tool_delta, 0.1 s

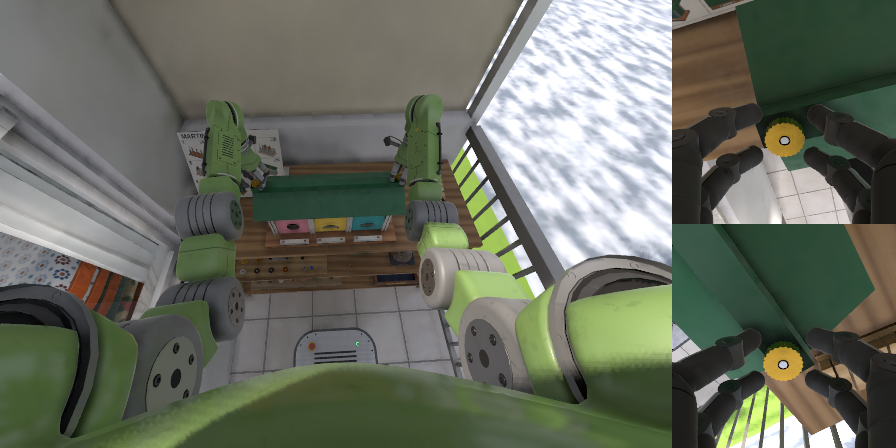R 234 619 559, 0 100 0, 51 0 86, 32, tips 18 -24 147, 18 24 146, -18 24 147, -18 -24 147. L -289 619 531, 0 100 0, 97 0 -23, 32, tips 19 24 147, 18 -24 147, -18 -24 147, -18 24 147. Base. Camera 886, 0 87 50, 100 0 0

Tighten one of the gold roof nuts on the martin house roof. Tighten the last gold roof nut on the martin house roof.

R500500500500500446501t500500500i500500500m500500500r500500500 L500500500500501445499t500500500i500500500m500500500r500500500 B500500500
